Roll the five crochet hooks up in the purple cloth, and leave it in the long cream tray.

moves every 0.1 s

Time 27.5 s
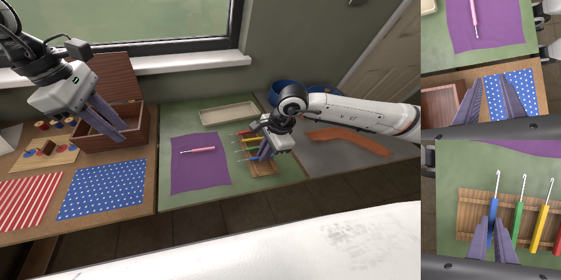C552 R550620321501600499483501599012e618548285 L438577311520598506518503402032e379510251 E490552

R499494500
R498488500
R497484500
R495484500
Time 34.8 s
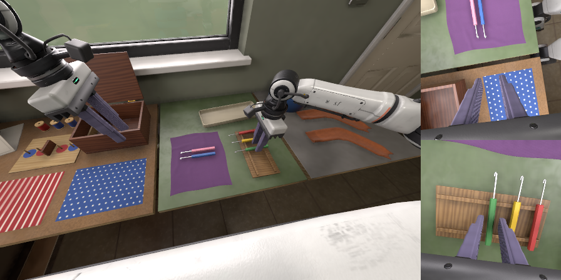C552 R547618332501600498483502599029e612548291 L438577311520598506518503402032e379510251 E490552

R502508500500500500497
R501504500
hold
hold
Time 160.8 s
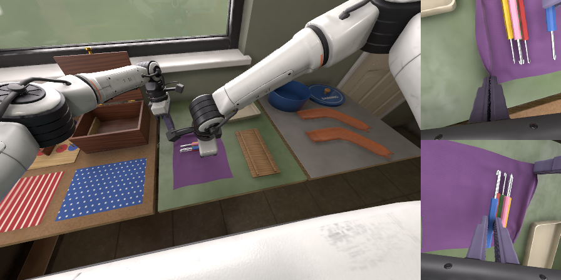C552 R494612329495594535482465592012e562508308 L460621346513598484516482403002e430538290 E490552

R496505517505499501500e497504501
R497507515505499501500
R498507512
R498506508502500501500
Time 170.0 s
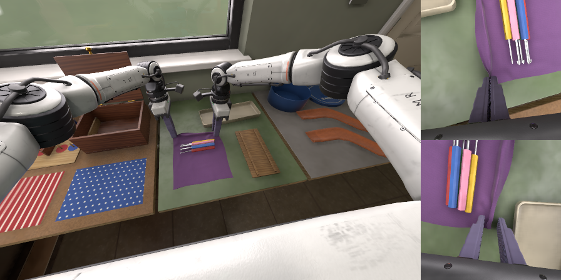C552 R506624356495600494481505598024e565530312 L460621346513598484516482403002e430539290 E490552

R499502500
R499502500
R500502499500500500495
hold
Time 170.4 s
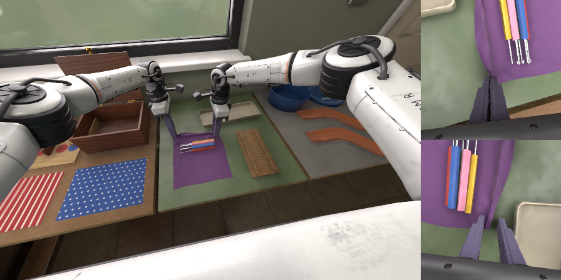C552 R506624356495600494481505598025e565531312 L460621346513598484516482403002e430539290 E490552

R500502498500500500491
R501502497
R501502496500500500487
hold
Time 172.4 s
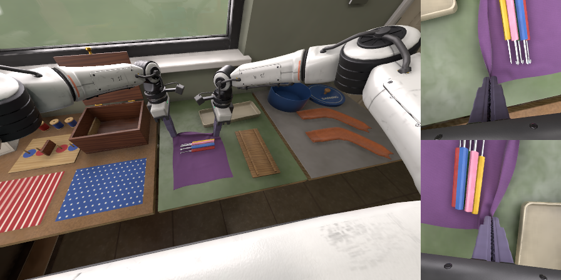C552 R507623353492600501482498598002e570527311 L460618345510599496517494402002e421532288 E490552

R502493498509502504500 L500488495515498502500
R502493497509502504500 L501490494514498502500
R501495497508502503500 L501494494512499502500
R501497497508501502500 L501496494511499502500
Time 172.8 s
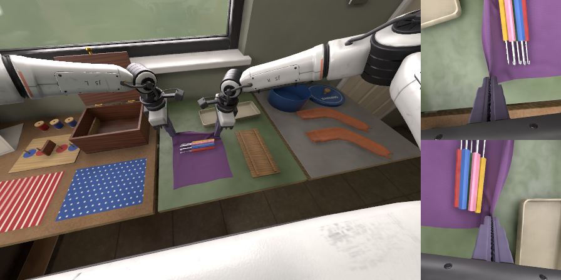C552 R507620352487598515486483598002e577522309 L460615343507598517519516403002e409522283 E490552

R502497497508501501500 L501496494510499502500
R502496496508501501500e510495496 L501495494510499502500
R502496496509501502500e512501497 L501496494510499502500
R501497495509501501500e510500497 L500497494510499502500
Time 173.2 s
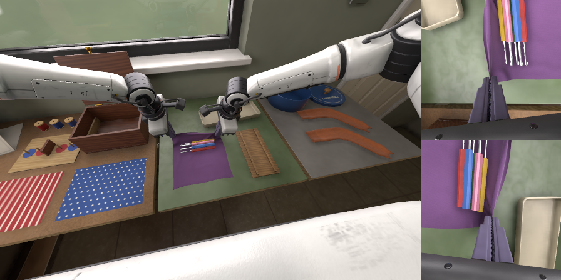C552 R508617350485595528488470594002e582519308 L461612340504594533520532407002e406515280 E490552

R501498495509501501500e505497498 L500498493510499502500e498487495
R502499495509501501500 L501499492510499502500e499490496
R502498495510501501500 L501499492511499502500e496499498
R502500495511501502500 L501501490511499502500e492509498
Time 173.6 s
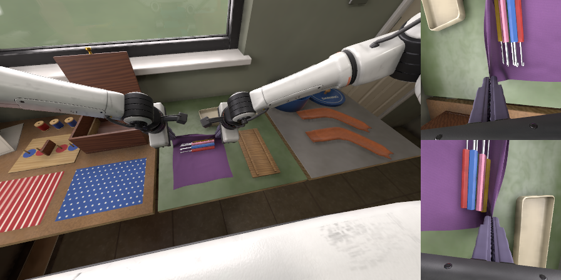C552 R509616348484589543489455589002e584519307 L461612337501588548520547414002e404512278 E490552

R502501494512502502500 L501502490512498502500e494511500
R502500494512502502500 L501502490512498502500
R502499496510501501500 L500502492510499502500
R501500497507501501500 L500503494507499502500
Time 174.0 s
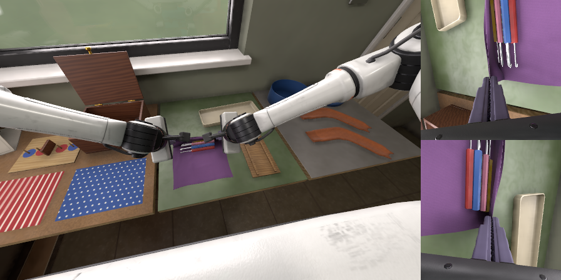C552 R509616345482580557492441581002e586523307 L462613333498579562520561423002e403517278 E490552

L500502497
R501500500501500500500 L500500499501500500500
hold
R500500500
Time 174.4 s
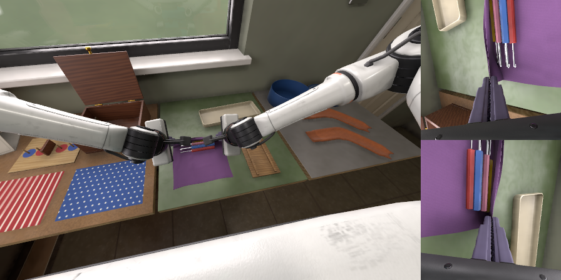C552 R509616345482579558493440580002e586524307 L462614332497577563520562425002e403518279 E490552

R500500500501500500500
R501500498503500500500 L500501497503499501500
R501500496505501500500 L501502494506499501500
R501500495507501501500 L502503492507499502500
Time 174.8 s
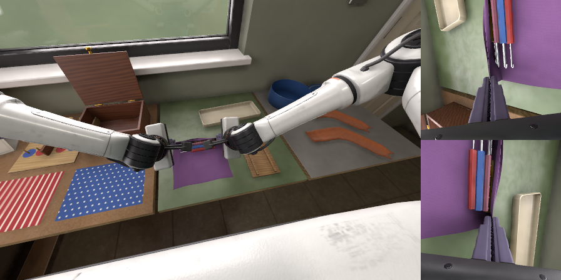C552 R509616344482576563494435576002e586526308 L462614331496574568520567428002e403520279 E490552

R501500494509501502500 L502503490508499502500
R501501493508501501500 L502504490507499501500
R500500494506501501500 L501504493506499501500
R500500495505501501500 L501505494505500501500
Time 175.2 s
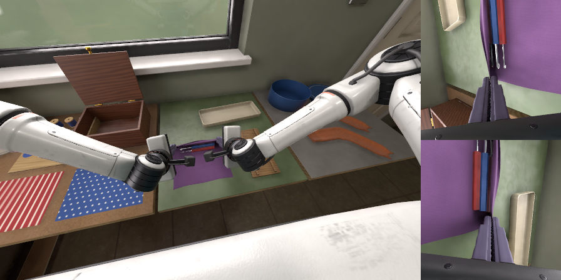C552 R510616341481568571496427569002e585531308 L463616327494566575520574436002e406525282 E490552

R500501495504500500500e493505502 L502505494504500501500
R500501496503500500500e490498503 L501504495503500501500e507506504
R501501498e490493503 L501503497502500500500e506503502
R500500499501500500500e493494502
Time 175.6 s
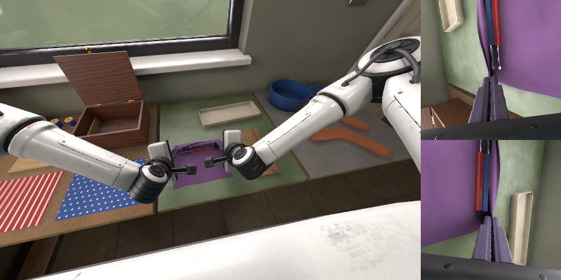C552 R510614348480565573496425566002e581529319 L464616333492563577520577439002e409526291 E490552

hold
hold
L500501499
R500500500e489487502 L500500500501500500500
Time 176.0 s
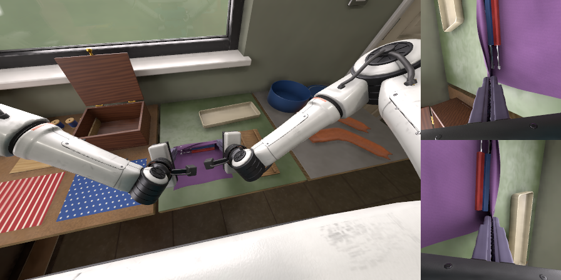C552 R510618339481565574497425566002e580532310 L464619325493563577519577439002e409529283 E490552

hold
R500500500500500500510 L500500500500500500514
R501501500 L500500500500500500510
hold
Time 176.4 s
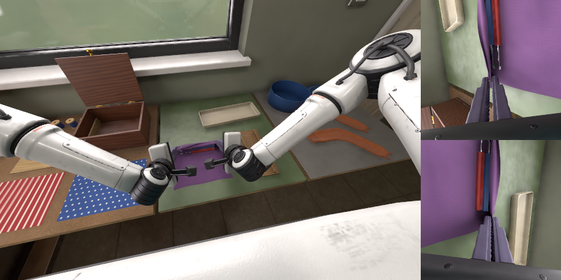C552 R510618339481565574497425566008e578529310 L464619325493563578520577439015e409530284 E490552

hold
hold
hold
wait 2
L500500499
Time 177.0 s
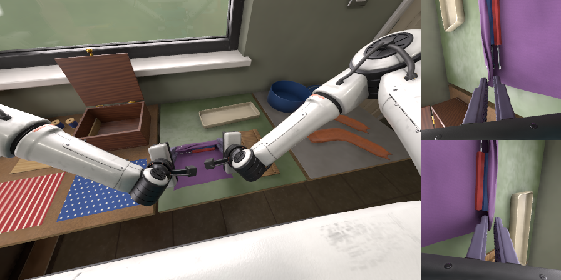C552 R510618339481565574497425566012e578529310 L464619325493563578520577440012e409530284 E490552

R500499498 L500499498
R501497496 L500498496
R502495494 L501496494
R502494492 L501494492
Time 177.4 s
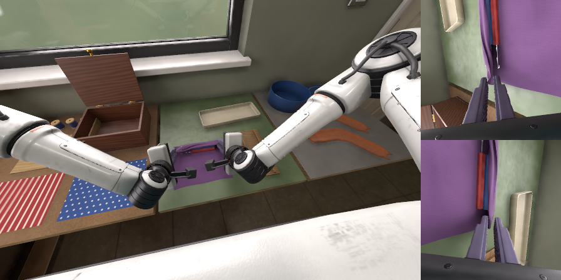C552 R511616337481565574496425566012e578528310 L464618323493563578520577439012e409530283 E490552

R502494491 L501493491
R502494490500500500504 L501493491499500500505
R503494489498500500500 L502494490497500500500
R504495487494500499500 L503495488495500500500
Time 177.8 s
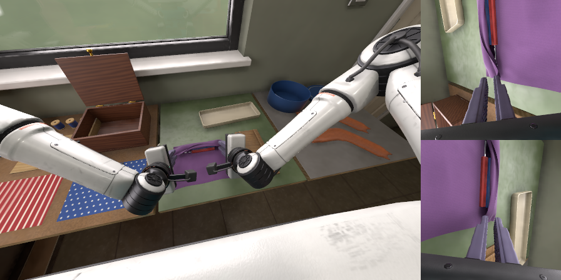C552 R512614332481567572496426568016e579527309 L465615318494565576520575437012e408528283 E490552

R504496484491500498500e512490496 L504496487491501499500
R503496482488499498503e518492494 L504496486487501498504
R504497481485498497500e519487492 L505496484485501497500
R504498481484498497503e514481492 L506498483484502497503
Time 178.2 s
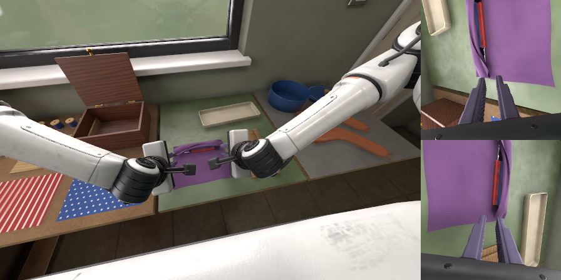C552 R514612324483581557492442581022e586522307 L467613311497579561521561423022e405521280 E490552

R503500481484498497500 L506499484484502497500
R503500483484498497500 L505499486485502497500e494485493
R504502484485499498500 L504502486485502498500
R504503485486499498503 L504503486485501498503
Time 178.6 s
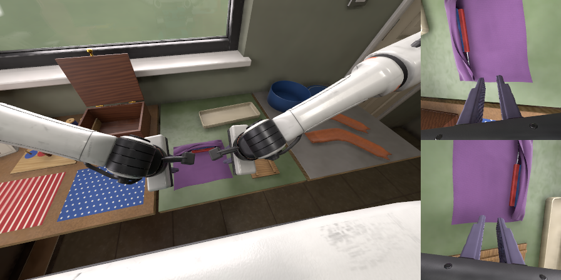C552 R515614317485592536489462592025e590515304 L469614305502591541520540411025e402516277 E490552

R503505485485498497500 L505505485485501497500
R503506485484498497500 L504506485485502497500
R503507484485499498500 L504507486485502497500
R502507485486499498500 L504507486485501497500
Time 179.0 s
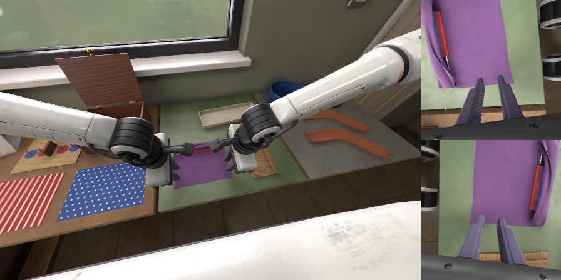C552 R516617310488598513485485598025e591514303 L471616298507598519519517403025e400516276 E490552

R502506487487498498500 L503506487487501498500
R501505489489498498505 L502505490489501498505
R501504492492499498500 L501504493492501499500
R502503495495500499500 L501503495495501499500
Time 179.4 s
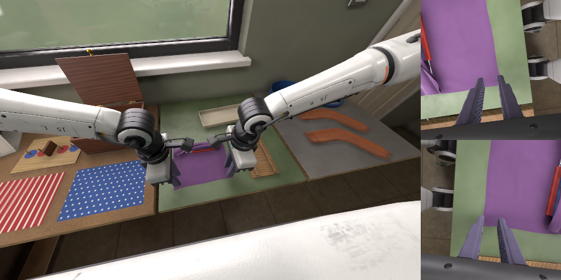C552 R517619306490600498483500599029e591516304 L471618294509599504518502402025e399519277 E490552

hold
hold
L500500500500500500497
hold
hold
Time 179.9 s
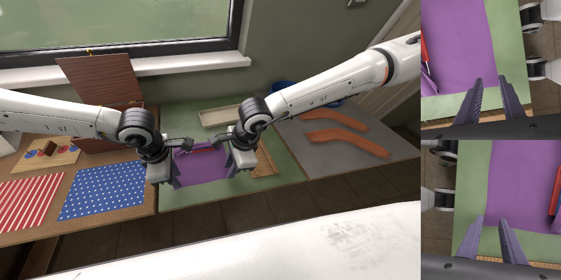C552 R517619306490599497483501599030e591517304 L472618294510599503518501402028e399520277 E490552

R500500500500500500503
hold
hold
R500502500 L499502500
R499504501500500499503 L499505500
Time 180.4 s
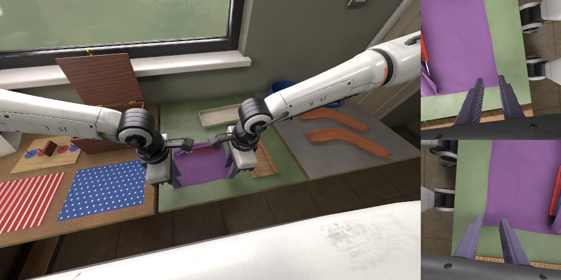C552 R517620306490600497483501599033e591517304 L471618294510599503518501402027e399520277 E490552

R499506501500500499494 L499508501501499501500
R499507501500500499500 L500510502
R499509502 L500510502500500501500
R499509502500500499500e493502503 L499509502
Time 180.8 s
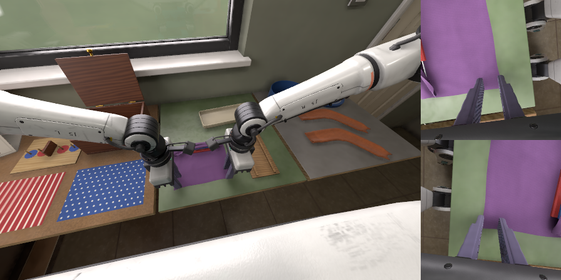C552 R516623306492600497483501599027e589519305 L471623294508600504518502402027e400522278 E490552

R500507502e494500502 L499508501e504501502
R500504502 L500506500
L501502500501500500500
L500501500
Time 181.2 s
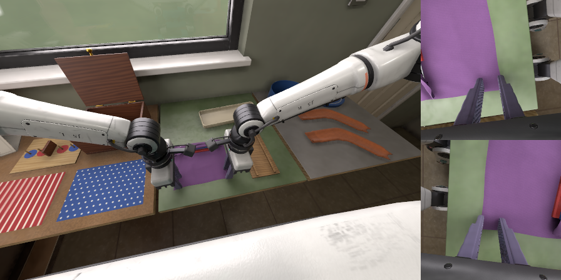C552 R516624307492600497483501599027e587518306 L471624294508600504518503402027e401522279 E490552

hold
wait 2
R500501500 L500501500
R499502500 L500502500
R499503500 L500502500
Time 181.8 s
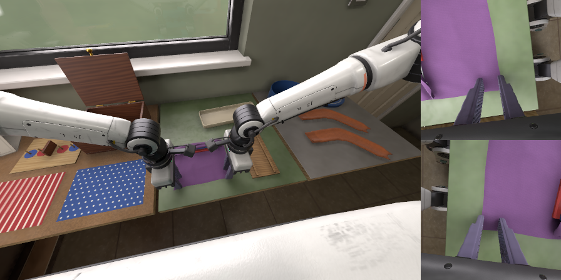C552 R516625307492600497483501599027e587519306 L471625295508600504518503402027e402523279 E490552

R500503500 L500503500
hold
R500503500500500500496 L500503500500500500496
R500503501 L500502501
R500502502499499500490 L500502502500500500490
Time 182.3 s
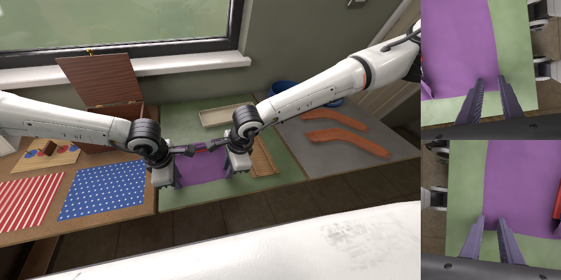C552 R516625307493600498483501599023e587519306 L471625295508600504518503402027e402523279 E490552

R500502502499500500496 L500503503500500500490
R500502502500500500500
R500502503 L499502502
R500503503500500500495 L499502503500500500495
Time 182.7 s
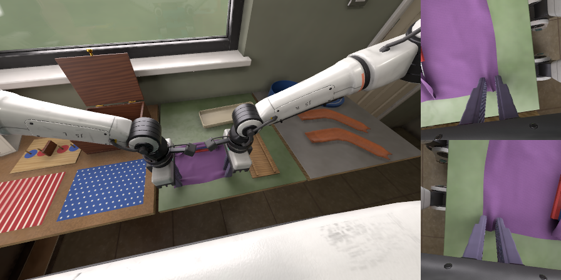C552 R516625308493600497483501598019e587519306 L471625295508600504518503402017e402523279 E490552

R500503503 L499502504
R500502503500500500490 L499502503500500500491
L499503502500500500491
R500502502500500500497 L499503502
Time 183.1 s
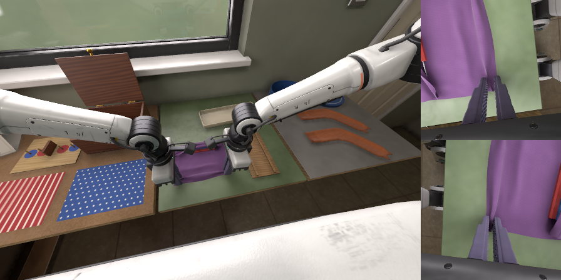C552 R516625309493600497483501599009e586519306 L471625297508600504518503402007e402523279 E490552

R500503503 L499502502
L499502503500500500497
R500502503
L500503502
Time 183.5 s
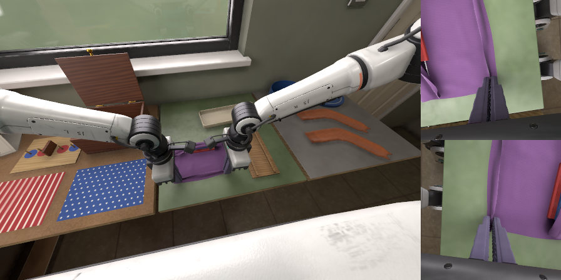C552 R516625310493600498483501598006e586519306 L471625297508600504518503402002e402523279 E490552

R500503503 L500503503
R500502503 L499502503
hold
R500503501
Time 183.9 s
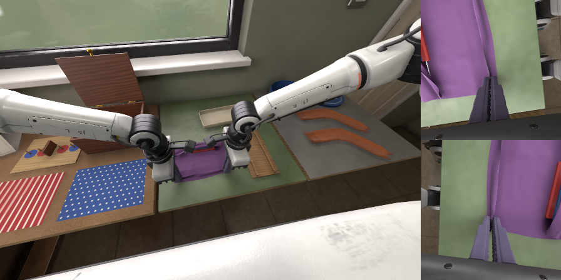C552 R515625310493600498483501599006e586519306 L471625298508600504518503402002e402523279 E490552

L500503501
hold
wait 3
R500499501499500501500 L499499501500500499500
R500495502 L499496501499500498500
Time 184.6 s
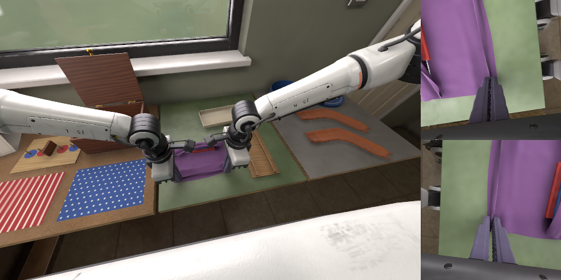C552 R515624310492600497483502598006e587519306 L471624298508600504518502402002e402523279 E490552

R500491503499500501500 L500490501
R500487503498500501500 L500486501499500498500
R500486505498500501500 L499485503498500499500
R500486506498500500500 L498484505498500499500
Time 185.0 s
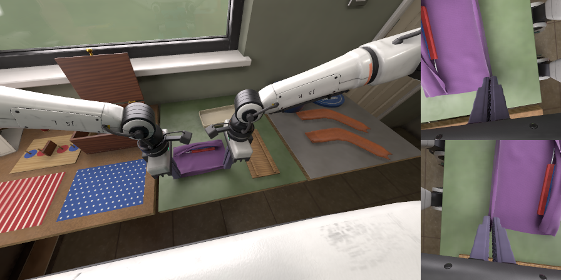C552 R515619312491599494483504598006e589518305 L470618299511599502518500402002e399521277 E490552

R499484507498500500500 L499483506498500499500
R499483507498500500500 L499483507497500500500
R499484509497500499500 L498483509
R499485511497499499500 L498484510498500500500
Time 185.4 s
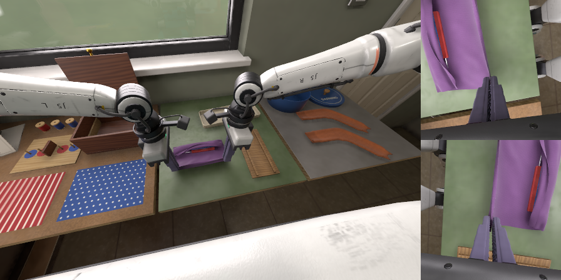C552 R515612315491599491483507598006e590516304 L470611302511599499518497402002e399519276 E490552

R498486512498499499500 L498485512497500500500
R498486513498500499500 L498486514497501500500
R498487514497500499500 L497487516497501500500
R497489514497500500500 L497489517497500500500
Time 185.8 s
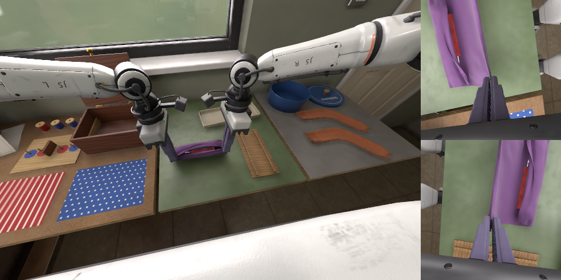C552 R514605322492599486482512598006e588515305 L469604309511599494517492402002e400518277 E490552

R497492515497500500500 L497491517497500499500
R497493517497500499500 L497493517497500499500
R497495519497499499500 L496495518497500500500
R497498520497499499500 L496496521497501500500
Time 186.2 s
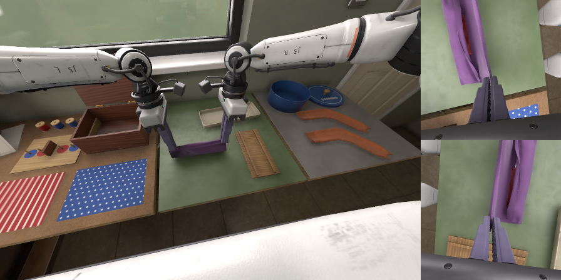C552 R513603330493598481481517597006e584516306 L467601317512599489517487402002e403519279 E490552

R496498521497500499500e483503505 L496497522497501499500
R496498521497500499500e482503505 L495498521497500499500e514503508
R497498517498500500500 L496499517498500500500
R499500511499500500500 L498499512499500500500
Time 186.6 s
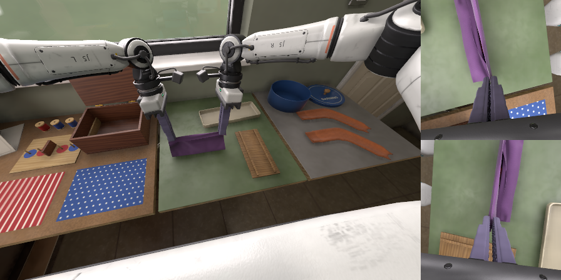C552 R511602338494597477481522596006e577518309 L466600326514598484516482403002e409521282 E490552

R500500505 L499500506499500500500
hold
hold
R500500500500500500500
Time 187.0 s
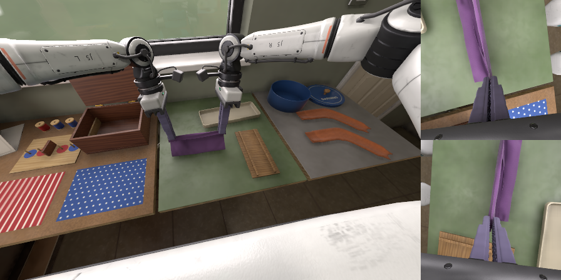C552 R511602338494597477481522596006e576518309 L466600327514598483516481403002e410521283 E490552

hold
R500501500
hold
R500500501 L500500501
R500499503 L499499503
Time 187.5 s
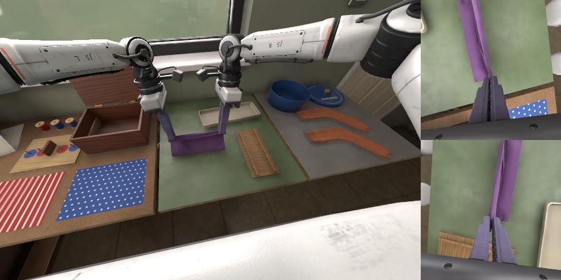C552 R511602339494597477481522596006e575519309 L465600327514598484516482403002e410521283 E490552

R499498505 L499498505
R498497508 L498498508
R497497510 L497498510
R497500512 L497500512
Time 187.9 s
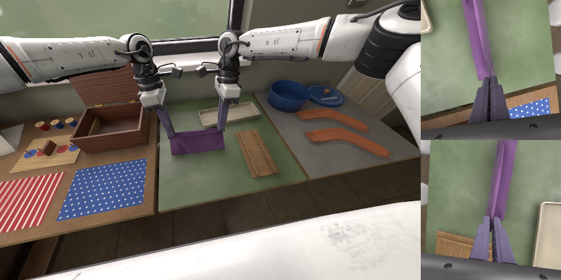C552 R510601342494597476481522596006e573519310 L465599330514598483516481403002e412522284 E490552

R498503513 L498503513
R498506513 L498505514
R499507513 L498507514
R498508513 L498509514
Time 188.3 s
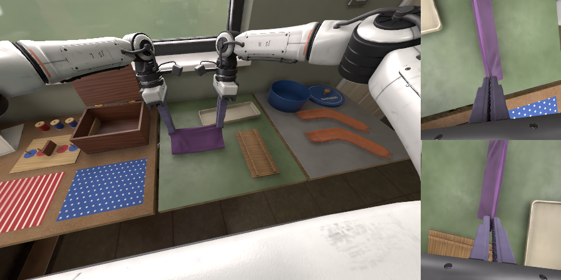C552 R509603348494597476481522596006e568522311 L464601336514598483516481403002e417525287 E490552

R498509512 L498510513
R498510511 L498511512
R498510510 L498511511501500501500
R498511509501500500500 L498512510
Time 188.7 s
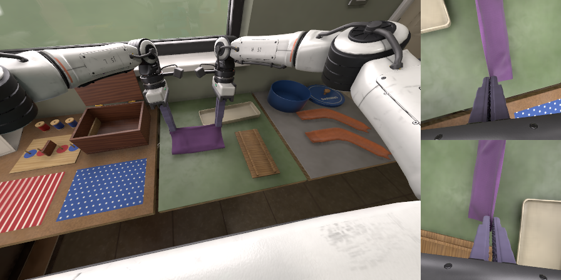C552 R508607353494597476481522596006e563526312 L463605342513598484516481403002e423529289 E490552

R499512509 L498512509
R499512507502500500500 L499513507501500500500
R499511506 L499514506502500500500
R500512504 L499512505
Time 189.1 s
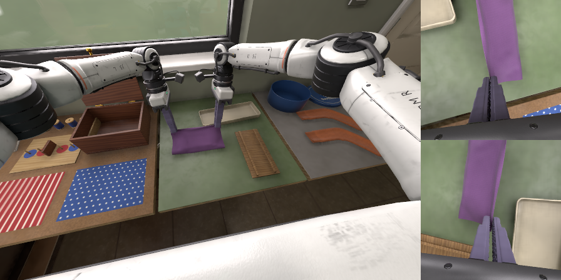C552 R508612356494597478481521596006e560530312 L462611345513598485516483403002e426533290 E490552

R500513503501500500500 L499512503
R500513503 L499513503501500501500
R500512502501500500500 L500513503
R500509502 L500510502501499500500
